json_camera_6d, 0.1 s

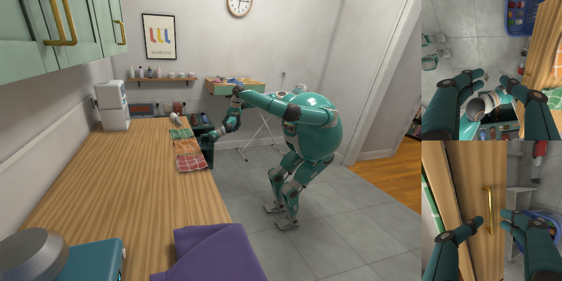R -78 26 1354, -87 48 -1, 41 76 51, 29, tips 0 -24 145, 12 22 146, -12 22 147. L 121 -73 1176, -15 86 49, -97 -4 -23, 27, tips 0 23 145, 12 -21 147, -12 -21 147. Base. Camera 1433, 3 -90 -44
{"right": {"position": [-0.078, 0.026, 1.354], "rotation": [-0.253, -0.440, 0.862, 0.414, 0.756, 0.507], "gripper": 0.029, "thumb": [0.000, -0.024, 0.145], "index": [0.012, 0.022, 0.146], "middle": [-0.012, 0.022, 0.147]}, "left": {"position": [0.121, -0.073, 1.176], "rotation": [0.176, 0.515, -0.839, -0.973, -0.036, -0.226], "gripper": 0.027, "thumb": [0.000, 0.023, 0.145], "index": [0.012, -0.021, 0.147], "middle": [-0.012, -0.021, 0.147]}, "base": [0.000, 0.000, 0.000]}

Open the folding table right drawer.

{"right": {"position": [-0.082, 0.028, 1.354], "rotation": [-0.254, -0.439, 0.862, 0.414, 0.756, 0.507], "gripper": 0.029, "thumb": [0.000, -0.023, 0.145], "index": [0.012, 0.022, 0.146], "middle": [-0.012, 0.021, 0.146]}, "left": {"position": [0.121, -0.073, 1.176], "rotation": [0.176, 0.515, -0.839, -0.973, -0.036, -0.226], "gripper": 0.027, "thumb": [0.000, 0.022, 0.146], "index": [0.012, -0.022, 0.146], "middle": [-0.012, -0.021, 0.146]}, "base": [0.000, 0.000, 0.000]}
